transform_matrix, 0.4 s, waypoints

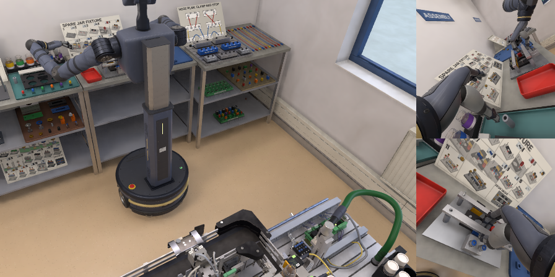R 458 20 76, 4 2 -100, 100 -3 4, 12, tips 15 32 124, 24 59 125, 6 59 125, -10 42 56, -22 42 51. L 581 328 143, 15 -48 -86, -25 83 -50, 96, tips 15 12 123, 21 -106 124, 4 -106 125, -13 -107 122, -28 -104 102. Base. Camera -1597 701 1247, 61 -45 -65, -53 -84 8
right matrix: 0.032 0.999 0.038 0.458 0.999 -0.033 0.017 0.020 0.019 0.037 -0.999 0.076; gripper: 0.012; thumb: 0.015 0.032 0.124; index: 0.024 0.059 0.125; middle: 0.006 0.059 0.125; ring: -0.010 0.042 0.056; little: -0.022 0.042 0.051
left matrix: -0.956 -0.254 0.149 0.581 -0.294 0.826 -0.481 0.328 -0.001 -0.503 -0.864 0.143; gripper: 0.096; thumb: 0.015 0.012 0.123; index: 0.021 -0.106 0.124; middle: 0.004 -0.106 0.125; ring: -0.013 -0.107 0.122; little: -0.028 -0.104 0.102
base: 0.000 0.000 0.000

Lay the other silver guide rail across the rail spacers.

right matrix: 0.024 0.999 0.038 0.457 1.000 -0.024 0.018 0.021 0.018 0.037 -0.999 0.075; gripper: 0.001; thumb: 0.019 0.056 0.115; index: 0.021 0.046 0.121; middle: 0.006 0.048 0.120; little: -0.022 0.042 0.050
